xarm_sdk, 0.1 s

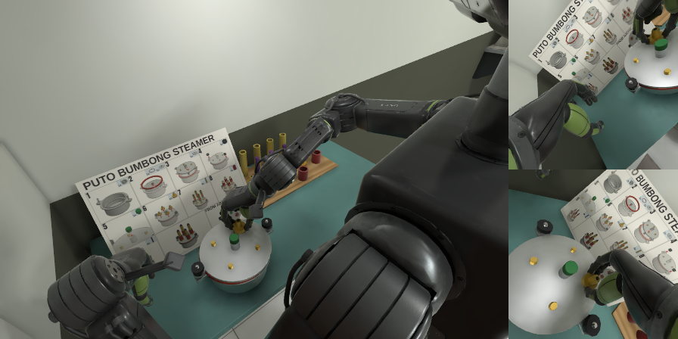R 398 112 923, 0 0 -100, 86 50 0, 24, tips 15 28 124, 24 66 125, 6 67 125, -11 42 56, -22 42 51. L 369 369 972, 0 0 -100, -93 36 0, 41, tips 15 -19 124, 23 -75 125, 6 -75 125, -10 -40 66, -22 -39 60. Base. Camera 11 356 1470, 61 -49 -62, -66 -75 -6
right.set_servo_cartesian([398.0, 111.7, 922.6, -180.0, 0.0, 120.1])
right.set_gripper_position(211)
right.move_thumb(14.6, 27.9, 123.7)
right.move_index(23.6, 66.1, 125.2)
right.move_middle(6.0, 67.2, 124.6)
right.move_ring(-10.5, 42.3, 56.1)
right.move_little(-22.1, 41.8, 50.7)
left.set_servo_cartesian([368.7, 369.2, 972.1, -179.9, 0.1, -110.8])
left.set_gripper_position(359)
left.move_thumb(15.1, -19.3, 124.0)
left.move_index(23.4, -74.7, 125.3)
left.move_middle(6.5, -75.0, 125.0)
left.move_ring(-9.7, -40.0, 66.5)
left.move_little(-21.5, -39.4, 60.0)
base.move(0.0, 0.0, 0.0)

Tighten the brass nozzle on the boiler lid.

right.set_servo_cartesian([398.1, 112.1, 922.5, -179.9, 0.0, 119.2])
right.set_gripper_position(79)
right.move_thumb(17.1, 40.1, 120.6)
right.move_index(22.7, 60.6, 123.3)
right.move_middle(6.1, 61.9, 122.7)
right.move_ring(-10.7, 42.4, 56.0)
right.move_little(-21.9, 41.9, 50.6)
left.set_servo_cartesian([368.9, 369.1, 972.0, -180.0, 0.2, -110.8])
left.set_gripper_position(361)
left.move_thumb(15.2, -19.1, 124.1)
left.move_index(23.4, -73.9, 124.8)
left.move_middle(6.0, -75.0, 125.1)
left.move_ring(-9.7, -40.5, 66.1)
left.move_little(-21.4, -38.9, 59.7)
base.move(0.0, 0.1, 0.0)
